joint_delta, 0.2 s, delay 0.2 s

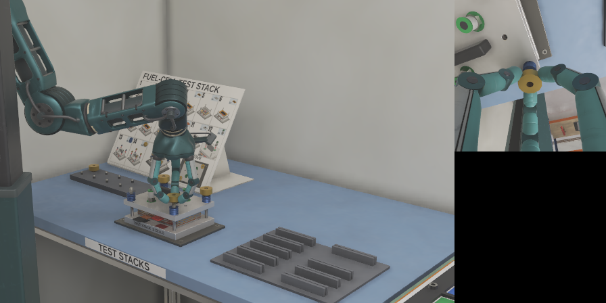R joints 100 17 88 42 -109 93, 79 -386 100, 0 2 -100, -100 0 0, 23, tips 0 -20 152, 17 10 152, -17 10 152. Torso joints 833. Base. Camera -1459 -525 641, 96 1 -27, 1 -100 0

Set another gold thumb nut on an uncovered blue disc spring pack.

R500499482496514488485t500514493i482490490m520488488 B500500500
